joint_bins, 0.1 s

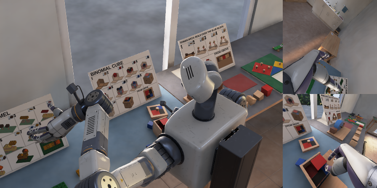R joints -10 16 -12 123 -27 -92 101, 430 -308 831, 40 5 -91, 14 -99 0, 8, tips 15 30 124, 15 63 125, 6 44 74, -10 40 66, -21 39 59. L joints 27 120 9 137 -105 94 3, 403 439 1355, 93 16 -34, 28 -89 35, 96, tips 15 12 123, 21 -106 124, 4 -106 125, -13 -107 122, -28 -104 102. Torso joints 745. Base. Camera -484 860 2225, 54 -55 -63, -71 -71 1

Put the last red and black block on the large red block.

123 137 129 128 137 142 127 9 128 128 128 128 128 128 128 128 128 128 128 128 128 128 128 128 128 128 128 128 128 128 255 128 128 128 128 128 128 128 128 128 128 128 128 128 128 128 128 128 128 128
